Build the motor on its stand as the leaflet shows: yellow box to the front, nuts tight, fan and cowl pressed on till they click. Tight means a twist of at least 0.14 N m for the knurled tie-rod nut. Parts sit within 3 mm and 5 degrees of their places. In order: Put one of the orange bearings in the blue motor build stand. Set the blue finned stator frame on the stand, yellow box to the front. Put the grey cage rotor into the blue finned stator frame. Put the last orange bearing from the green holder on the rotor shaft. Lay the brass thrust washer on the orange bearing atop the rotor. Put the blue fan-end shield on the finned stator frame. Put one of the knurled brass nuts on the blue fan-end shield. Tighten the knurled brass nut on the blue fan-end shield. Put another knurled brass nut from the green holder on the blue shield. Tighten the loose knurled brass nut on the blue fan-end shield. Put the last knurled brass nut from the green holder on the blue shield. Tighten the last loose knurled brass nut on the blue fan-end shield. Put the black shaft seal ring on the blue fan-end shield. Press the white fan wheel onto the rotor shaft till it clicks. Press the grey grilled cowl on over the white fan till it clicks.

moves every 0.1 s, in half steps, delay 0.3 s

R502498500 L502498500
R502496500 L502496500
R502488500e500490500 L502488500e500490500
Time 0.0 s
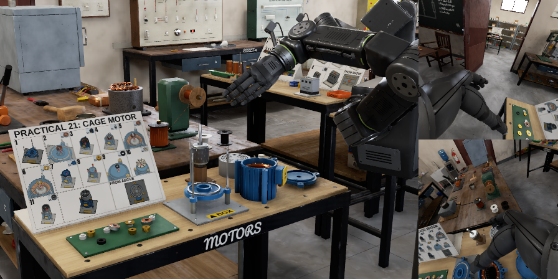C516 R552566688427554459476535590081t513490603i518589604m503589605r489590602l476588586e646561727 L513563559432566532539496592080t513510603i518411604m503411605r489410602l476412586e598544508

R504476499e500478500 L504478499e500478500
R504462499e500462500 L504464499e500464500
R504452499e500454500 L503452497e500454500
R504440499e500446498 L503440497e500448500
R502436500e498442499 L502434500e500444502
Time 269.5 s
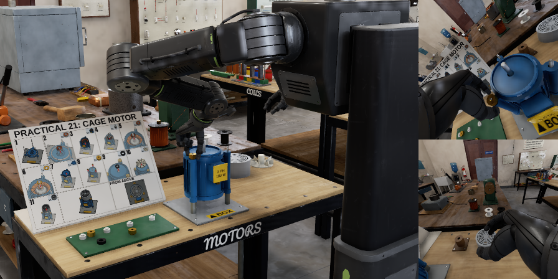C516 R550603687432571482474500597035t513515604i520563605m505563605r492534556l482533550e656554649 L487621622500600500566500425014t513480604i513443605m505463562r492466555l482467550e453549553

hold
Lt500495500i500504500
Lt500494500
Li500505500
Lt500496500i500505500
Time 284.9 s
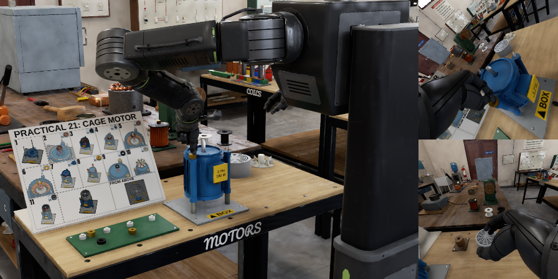C516 R550603687432571482474500597035t513515604i520563605m505563605r492534556l482533550e656555649 L487619622500600501505501400000t512452597i517465600m505462553r491464547l482465543e449540544

L499482496500480500500t502525506m500500505r500501505
L501488496498444500500t504519504
L503494497500410500500i499496500e511536539
L502496500500392500500l501500501
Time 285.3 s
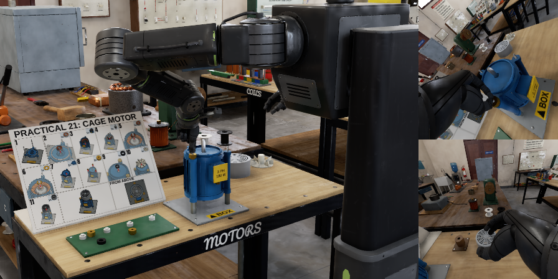C516 R550603687432571482474500597035t513515604i520563605m505563605r492534556l482533550e656555649 L486617622500600500508500400010t511476604i514444605m505463560r491465554l482467549e448540543

L502498500502406500500e520522567
L501498498500440502500
L501498498500472502500
hold
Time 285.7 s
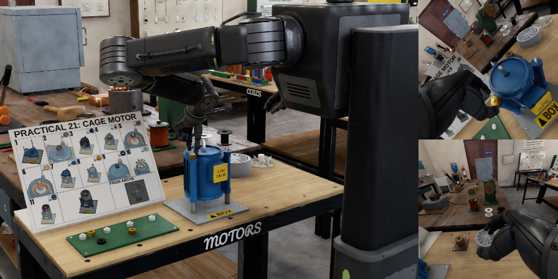C516 R550603687432571482474500597035t513515604i520563605m505563605r492534556l482533550e656555649 L487616622501600500557499418018t513482604i513440605m506463562r491466555l482467550e451546550

hold
hold
L500500498
Lt500503501i500495501m499500504
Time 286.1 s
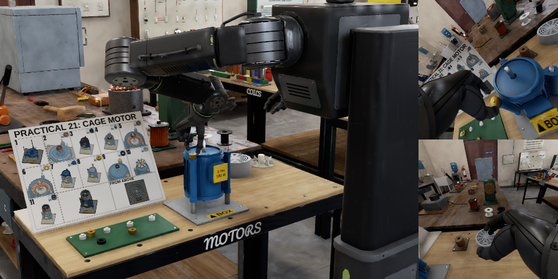C516 R550603687432571482474500597035t513515604i520563605m505563605r492534556l482533550e656555649 L487616622500600500567500426018t513482604i513440605m506463562r491466555l482467550e452546554

Lt500511502i500486502m499499517
Lt500521501i503479501m498476537
Lt500523498i504481499m499454537
Lt500517497i505486497m501456522
Li505493498m502470505
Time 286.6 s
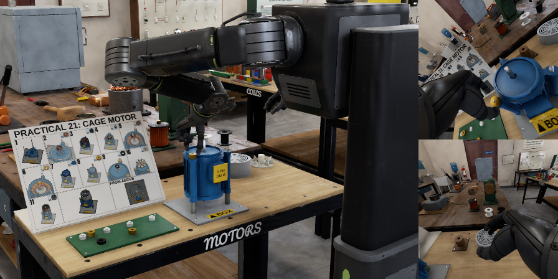C516 R550603687432571482474500597035t513515604i520563605m505563605r492534556l482533550e656555649 L487616622500600500567500426031t513490606i513429607m505464575r491466555l482467550e452546554

Lm501486500
hold
Lt500498501i500502501m500503500
L500500498t500492501i500508500m500510499
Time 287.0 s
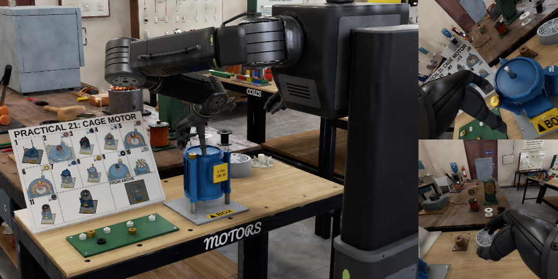C516 R550603687432571482474500597035t513515604i520563605m505563605r492534556l482533550e656555649 L487616622500600500567500426080t513510603i519413605m505414606r491466555l482467550e452546554

L498500499t500489501i500511500m500511499
Lt500489501i500509499m500511500
Li500510499m500512500
Lt500496499i500512500m500512500
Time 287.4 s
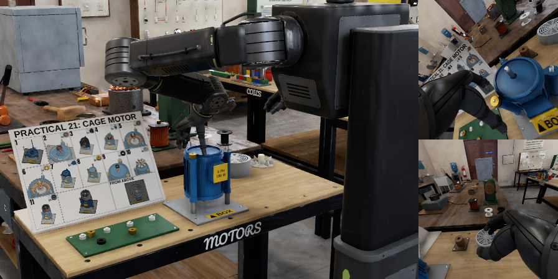C516 R550603687432571482474500597035t513515604i520563605m505563605r492534556l482533550e656555649 L487616622500600500567500426075t513507604i520420606m505418605r491466555l482467550e452546554

L500500498t500496498i500513500m500512500
L501508498t500492499i500505500m500505500
L501516498t500490500i500504500m500505500
L501522498t500488500
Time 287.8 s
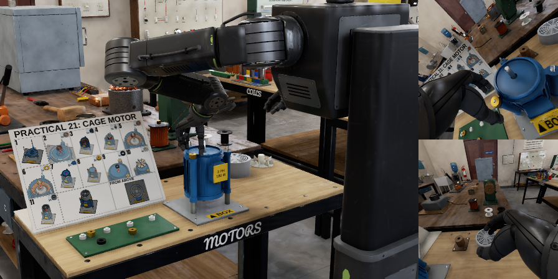C516 R550603687432571482474500597035t513515604i520563605m505563605r492534556l482533550e656555649 L486617622500600500567500426050t513496605i520434605m505433605r491466555l482467550e452546554

L500522498t500497500i500503500
L500516498t500499500i500501500
Lt500499500
Lt500491498i500503499m500503499r500500499l500500499
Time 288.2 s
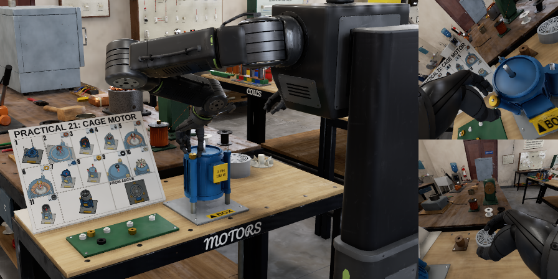C516 R550603687432571482474500597035t513515604i520563605m505563605r492534556l482533550e656555649 L486619622500600500567500426032t513484605i520440605m505439605r491466555l482467550e452548554

Lt500498500i500500501m500501500r500500501l500500499
Lt500496500i500502500m500502500r501500500
Lt500501501i500499501m500499501r500500501l500500501
hold
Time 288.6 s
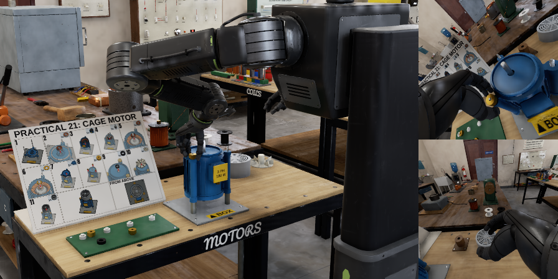C516 R550603687432571482474500597035t513515604i520563605m505563605r492534556l482533550e656555649 L486621622500600500567500426026t513480604i520442605m505441605r491466555l482467550e452548554

Li500499500
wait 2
Lt500494500i500506500m500505500
hold
Lt500494500i500506500m500506500
Lt500500499i500506500m500506500
Lt500501500i500506500m500506500
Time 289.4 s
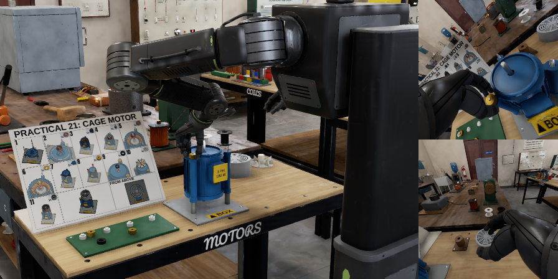C516 R550603687432571482474500597035t513515604i520563605m505563605r492534556l482533550e656555649 L486621622500600500567500426022t513478605i520444606m505443606r492466556l482467550e452548554

Li500507500m500506500
Lt500496499i499503499m500503499r500500499
Lt501485496i498508497m500507497r500500498l500500498
Lt502476492i498511495m500510494r500500497
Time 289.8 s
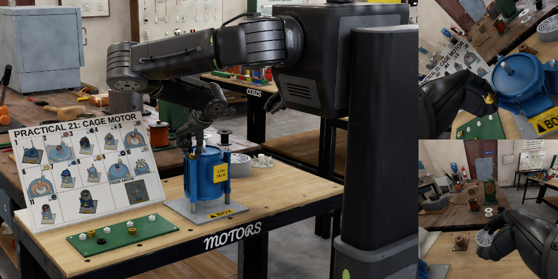C516 R550603687432571482474500597035t513515604i520563605m505563605r492534556l482533550e656555649 L486621622500600500567500426014t513477605i520451606m505450606r492466556l482467550e452548554

Lt501480493m500509495l501500498
Li497511495r500500498l501499498
Lt499485495i497509497m500506498r500500498
Lr500500498l500500498
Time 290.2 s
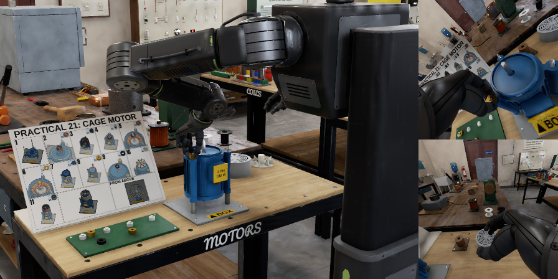C516 R550603687432571482474500597035t513515604i520563605m505563605r492534556l482533550e656555649 L486621622500600500567500426005t515472604i521453605m505454604r492466554l482467549e452548554

Lr500500498l500500498
Lt500482493i498512495m499508496r500500498
Lt499484494i498511496m499507496r500500498l500500498
Lr500499498
Lm500506497r500499498l500499498
Lt499482494m500506497
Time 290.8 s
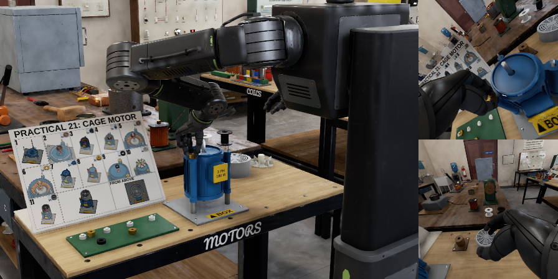C516 R550603687432571482474500597035t513515604i520563605m505563605r492534556l482533550e656555649 L486621622500600500567500426004t515472604i521454606m504456604r492466549l482466545e452548554

Lt499483494r500499499
Ll500499499
Lt499481493i497512496m500507497
Lt499482494i497511496m500506497r499499499
L502500500500502500500t500479492i496513495m500508496
L502500500500510500500t500476490i495514494m500509495
L502500500500516500500i496515494
L502500500500514502500t500478491i497514494
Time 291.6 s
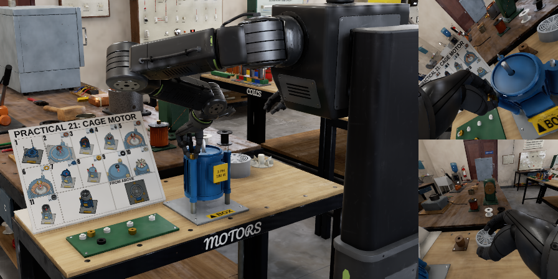C516 R550603687432571482474500597035t513515604i520563605m505563605r492534556l482533550e656555649 L486621622500600500567500426004t515472604i521454606m504457604r491464547l482465542e452548554

Lt499483494i498512496m500506497
Lt499480492i496512495m500507496
Lt499478491i496515494m500508496
Lt499475490i495515494m500509495
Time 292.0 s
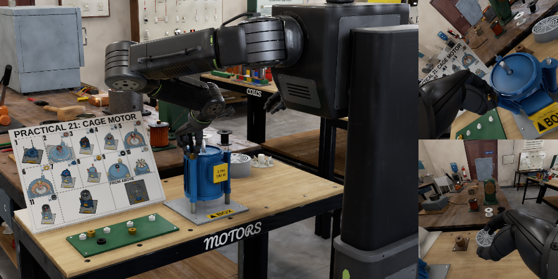C516 R550603687432571482474500597035t513515604i520563605m505563605r492534556l482533550e656555649 L486621622500600500562500421003t517471604i521453606m504457604r491464547l482465542e452548553

hold
Lt498479492i497514495m501507496
Lt499477490i499517493m503508495
L498502499t499477490i498518493m502510495
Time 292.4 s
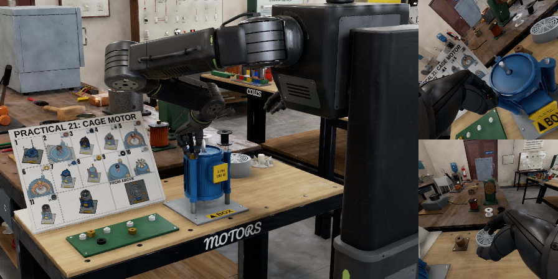C516 R550603687432571482474500597035t513515604i520563605m505563605r492534556l482533550e656555649 L487621622500600500561500421002t517470604i518452607m502458604r491464547l481465542e452548553

L500502500500506500500t498476489m500511494
L502502501500518500500i493512495
L505502503500524500500t497474489m497511495
L504500501500520500500i492514494m498510495
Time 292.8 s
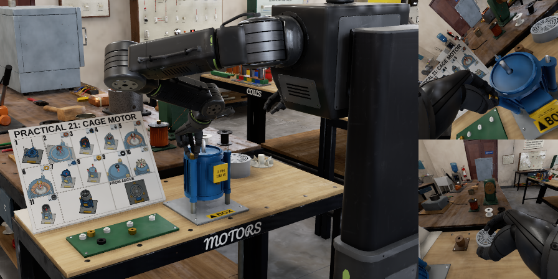C516 R549603686432571482474500597035t513515604i520563605m505563605r492534556l482533550e656555649 L486621621500600500561500421000t519470605i524457606m507458604r491464547l481465542e452547552

L504500501i492513495
Lt496474489i492515494
Lt494476489i493520491m500502498
Li493521491m500496503
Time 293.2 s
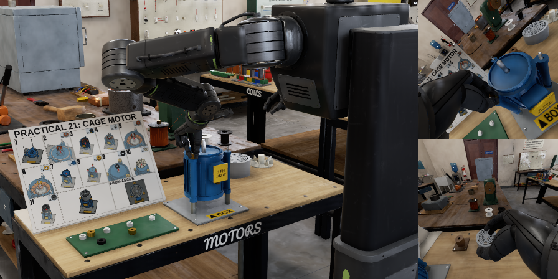C516 R549603686432571482474500597035t513515604i520563605m505563605r492534556l482533550e656555649 L486621621500600501551500414000t522468604i522453607m504466602r491464547l482465542e451546550

Li494514494m500496504
L491502498500510500500
L491502498500522500500e496486493
L491502498500524500500m499494505
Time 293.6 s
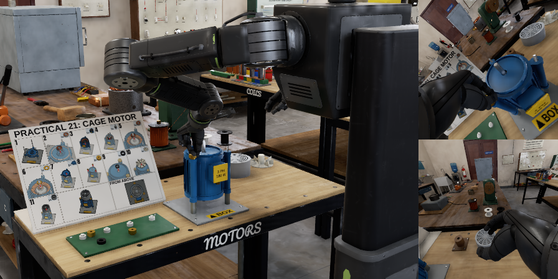C516 R551603687431571482474500597035t513515604i520563605m505563605r492534556l482533550e656555649 L488620622500600500551500414000t520463603i522458605m505473596r491464547l482465542e451547550

Li494512495
Lt496481491i494511495
Lt494488496i494508497m502491507r500500501l500500501
Lt494488495l500501501
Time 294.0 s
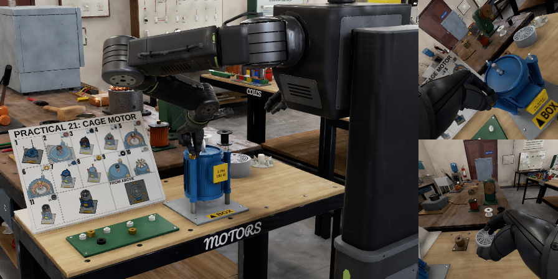C516 R550603687432571482474500597035t513515604i520563605m505563605r492534556l482533550e656556649 L488620622500600500540500409000t520463603i524458606m502473596r491464547l482465542e450545549

Lt494490496i495509497m502491507r500501502l501501502
L489504498500504502500t494484492i496511495m501493505
L489504498500516502500t495483492i496512495m501494505r501500500
L489504496500524502500l500500499
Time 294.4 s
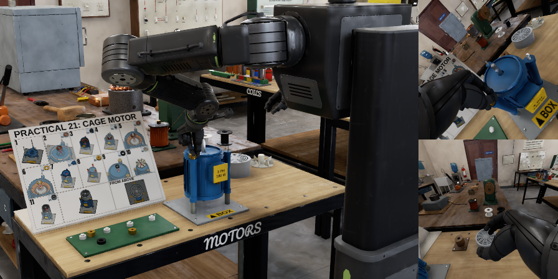C516 R550603687432571482474500597035t513515604i520563605m505563605r492534556l482533550e656556649 L488620622500600500540500408000t521462603i521457606m504473596r491464548l482465544e450544549

L489504496500520500500t494485493i495510495m502493505
Lt493494498i495506498m502489507l500500501
Lt494486493i495511495m502493505r499501501
Lt495482491i496513494m501495504r499500500l500500501
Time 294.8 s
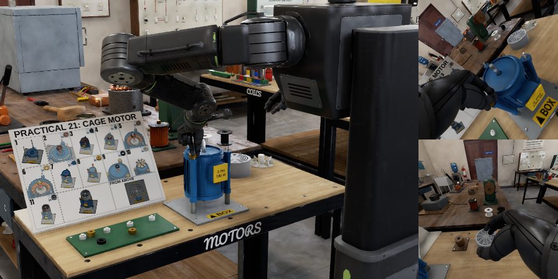C516 R550603687432571482474500597035t513515604i520563605m505563605r492534556l482533550e656556649 L488620622500600500530500405000t521461603i523456606m502473596r492464548l482466544e450543548

Ll500500499
Lr500499499l500499498
L489504498500508500500t493496499i495506498m502489508l500500499
L489504498500522500500t494486493i493511495m502493505
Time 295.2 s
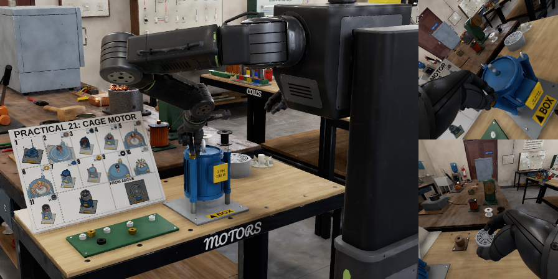C516 R550603687432571482474500597035t513515604i520563605m505563605r492534556l482533550e656556649 L488620622500600500528500404000t521460603i524457606m502473596r491464548l482466544e450543547

L489504498500524500500
Lt495483492i494515494m501494505
Lt495483491i494516494
Ll500499499
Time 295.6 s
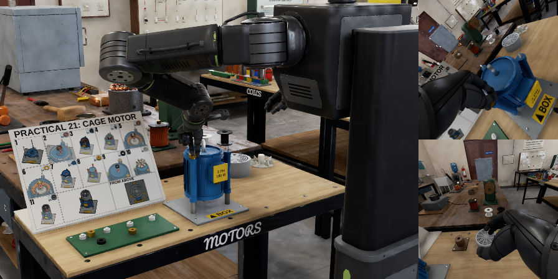C516 R550603687432571482474500597035t513515604i520563605m505563605r492534556l482533550e656556649 L488620622500600500519500402000t521460603i523454607m503473596r491464548l481466543e449542546

Lt493497499i493508498m502489508l501500500
Lr500501501l501500501
L489500498t492498499m502488508r500501502l501501502
L489496498t493494497i496511496m501490507
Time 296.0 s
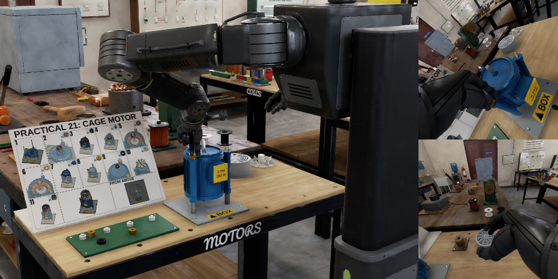C516 R550603687432571482474500597035t513515604i520563605m505563605r492534556l482533550e656556649 L488620622500600500516500401000t521460603i524454607m503473596r491464548l482465543e449542546

L489490498i497513495m501493507r500500499l500499500
L489484498t493496498i497512495m501492507l500499499
L489478498t492497499i497507497m501489507r500499498
L490476500t492497499i497505498
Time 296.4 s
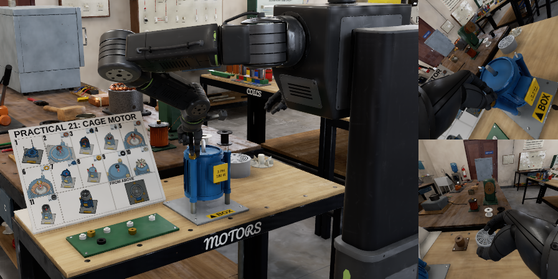C516 R550603687432571482474500597035t513515604i520563605m505563605r492534556l482533550e656556649 L488620622500600500517500401000t521460602i521456606m504473597r491465549l482466545e449542546

L491482498t492497499i498508497m501497502
Lt492497499i499505498m500498501r500501501
L499494496i498505498l500501501
Lt498497499r500501501
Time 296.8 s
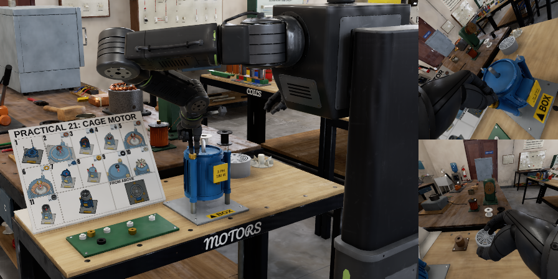C516 R550603687432571482474500597035t513515604i520563605m505563605r492534556l482533550e656555649 L487617622500600500517500401000t516462603i521456606m505463603r492464548l482465544e449540545

Lr500500501
L501500498r500500501
Ll501500501
hold
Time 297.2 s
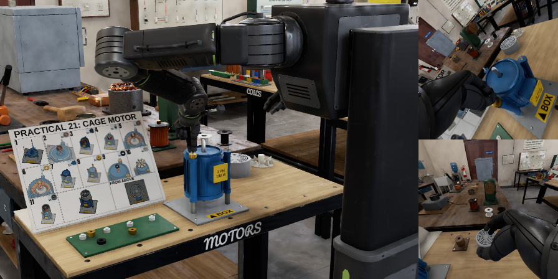C516 R550603687432571482474500597035t513515604i520563605m505563605r492534556l482533550e656555649 L487616622500600500517500401000t515463604i521456606m505462603r492465549l482466545e449539545

hold
L500500498500470500500t498500500i499503499m501496501r500500501
L501500498500438500500t498508501i500495500m501488502r500500502l500500501
L502500500500414500500t498518501i500487501m501483502r500500503l500501503e516536550
L502498500500410500500t498520501i499483500m500482502r500499503l500500503
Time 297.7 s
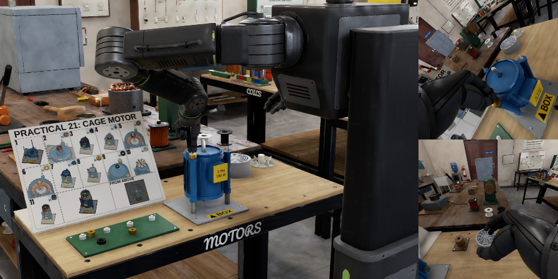C516 R550603687432571482474500597035t513515604i520563605m505563605r492534556l482533550e656555649 L486617622500600500520500402000t515463604i521456606m505462603r492465550l482466545e449540545

L502498500500436502500i499486499m500486500r500500502
L501498498500464502500l500500501
Lr500501501l500500501
hold
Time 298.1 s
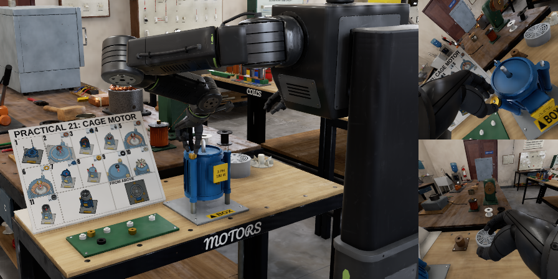C516 R550603687432571482474500597035t513515604i520563605m505563605r492534556l482533550e656555649 L487617622501600500562499422028t512482605i520440606m505442605r492465553l482466548e451545552

Ll500500501
Lr500501501
hold
Ll500501500
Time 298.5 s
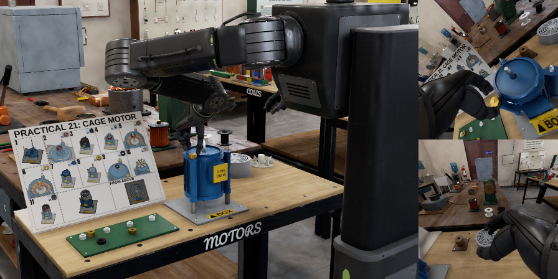C516 R550603687432571482474500597035t513515604i520563605m505563605r492534556l482533550e656555649 L487616622500600500567500426034t512484605i520437605m506438605r492466555l482467550e452546554

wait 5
L499498496
hold
hold
L500500498
hold
hold
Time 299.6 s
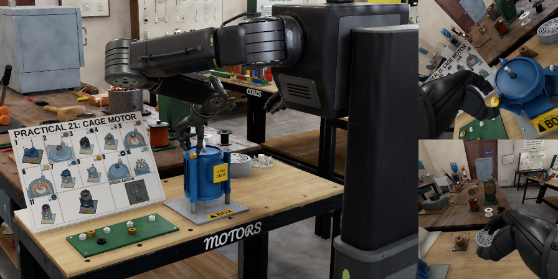C516 R550603687432571482474500597035t513515604i520563605m505563605r492534556l482533550e656555649 L486616622500600500567500425034t512484605i520437605m506438605r492466555l482467550e452546553

L486476485500504500500
L470458468500506500500
L442464444500510500500e476466407
L423490424502514500500e480472377
L407510411500516500500e487480355
L405516407500518500500e499482352
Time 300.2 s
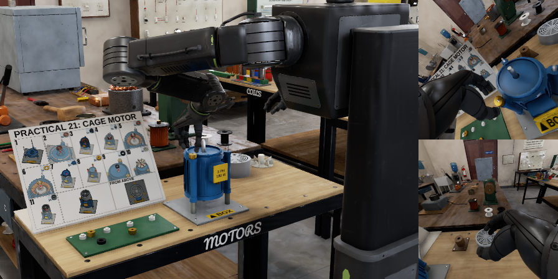C516 R550603687432571482474500597035t513515604i520563605m505563605r492534556l482533550e656555649 L484613619500600500565500424034t512484605i520437605m506438605r492466555l482467550e449543546

L403516408500518500500e512486356
L410516412500518500500e519484370
L436510437
L467504465
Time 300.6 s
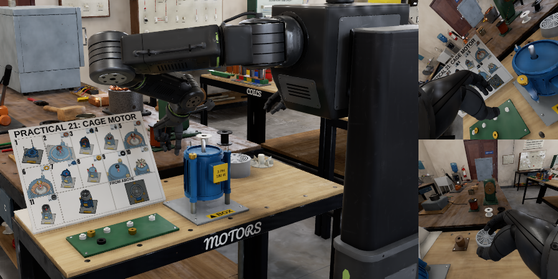C516 R550603687432571482474500597035t513515604i520563605m505563605r492534556l482533550e656555649 L468614605500600500557500418034t512484605i520437605m506438605r492466555l482467550e448539521

hold
hold
hold
hold
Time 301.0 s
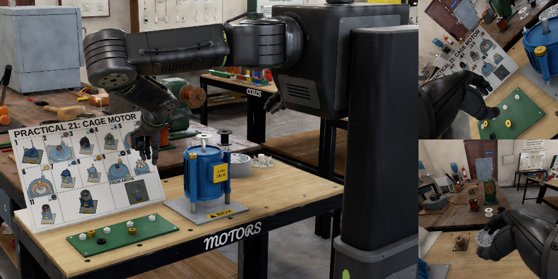C516 R550603686432571482474500597035t513515604i520563605m505563605r492534556l482533550e656556649 L458615595500600500552500414034t512484605i520437605m506438605r492466555l482467550e451538510

Lt500501500i500499501
Lt500506501i499492502m499507497
Lt500515501i496483501m499519483
Lt500522499i496480499m499524467
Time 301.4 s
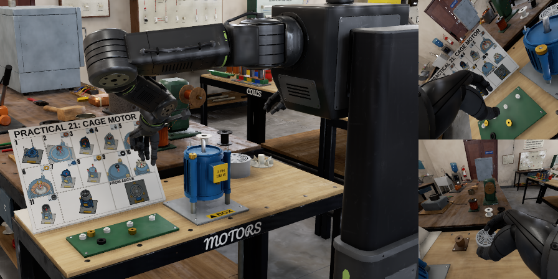C516 R550603687432571482474500597035t513515604i520563605m505563605r492534556l482533550e656556649 L458615595500600500552500415034t512484605i520437605m506438605r492466555l482467550e451538510

Lt500519498i495483497m500516464
Lm500506480
Li497496499m501501493
Lm501500496
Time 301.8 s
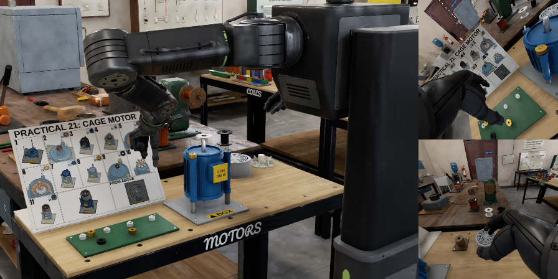C516 R550603687432571482474500597035t513515604i520563605m505563605r492534556l482533550e656556649 L458615595500600500552500415054t512505605i515415605m504463572r492466555l482467550e451538510

Lt500501500
L492518494t500491501i500505501m500500498
L478552485t500485501i500510502
L463584474t501488501i500515501
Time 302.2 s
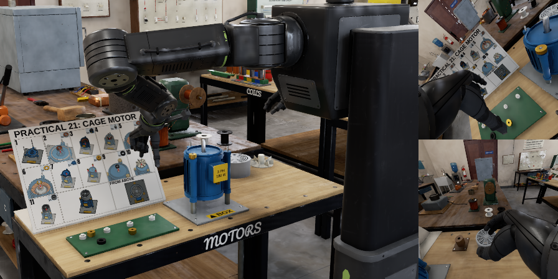C516 R550603687432571482474500597035t513515604i520563605m505563605r492534556l482533550e656556649 L458615595500600500552500415060t512510603i513411604m505463563r492466555l482467550e451538510

L457600467t501494500i500514500
L455604465t500498499i500511500
L455604467t500497498i500507500
L460600468t500492499i500505500
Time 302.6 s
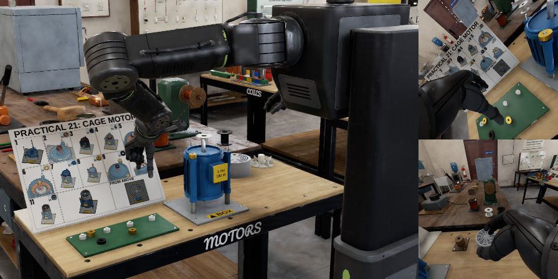C516 R550603687432571482474500597035t513515604i520563605m505563605r492534556l482533550e656556649 L453627592500600500552500415038t513496606i513427605m505464563r492466555l482467550e451541511

L467594473t500491500i500505500
L477584481t500499500i500503500e501540531
L487574489t500498500i500506500m500500498r500500499l501499499
L497554495t500497500i500501500m500499500r500500501l501500500
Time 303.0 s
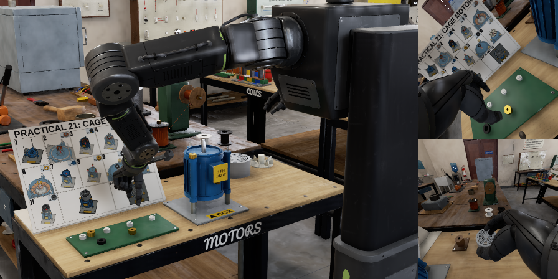C516 R550603687432571482474500597035t513515604i520563605m505563605r492534556l482533550e656555649 L446644587500600500552500415027t513489604i513435605m505464563r492466555l482467550e451548514

L501530496t500496500m500500501r500500501
L501510498i500501500m500500501
Lt500497499i500505499m500500498r500500498l500500499
Lt500498500i500499500m500500499r500499500l500500501
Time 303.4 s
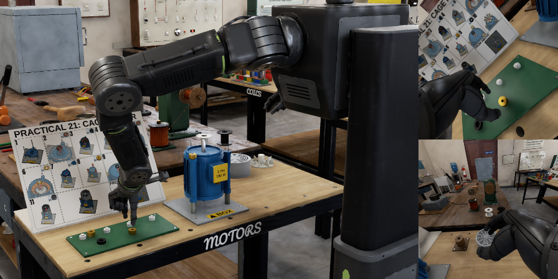C516 R550603687432571482474500597035t513515604i520563605m505563605r492534556l482533550e656556649 L444655586500600500552500415023t513486605i513438605m505463562r492467556l482467550e451553518

Li500498500m500500501l500500501
Lr500500501
Lm500500501
hold
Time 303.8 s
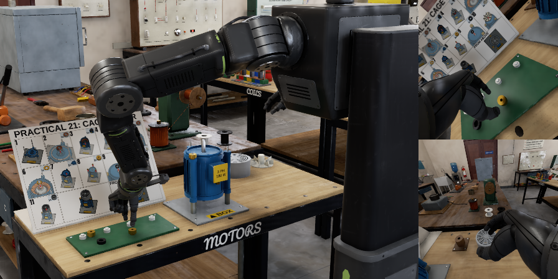C516 R550603687432571482474500597035t513515604i520563605m505563605r492534556l482533550e656556649 L444655586500600500552500415020t513484604i513438605m505463562r492466555l482467550e451553518

hold
L507510504
L512522507
L514530507
L510530506
L507530503
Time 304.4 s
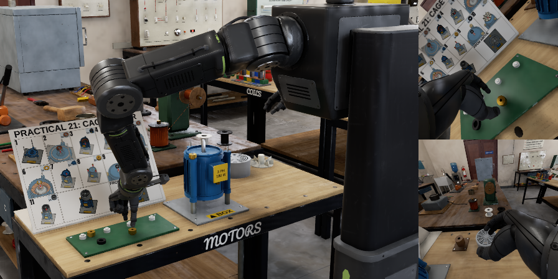C516 R550603687432571482474500597035t513515604i520563605m505563605r492534556l482533550e656556649 L445657587500600500552500415020t513484605i513438605m505463563r492466556l482467551e451555519

L504528499
L501518498
hold
hold
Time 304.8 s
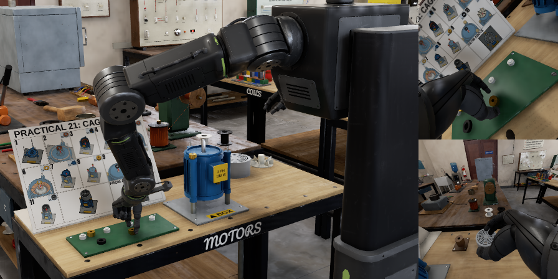C516 R550603687432571482474500597035t513515604i520563605m505563605r492534556l482533550e656556649 L446662587500600500552500415020t513484605i513438605m505463563r492466556l482467551e452559521

L502500500
hold
hold
Lt500495500i500504500
hold
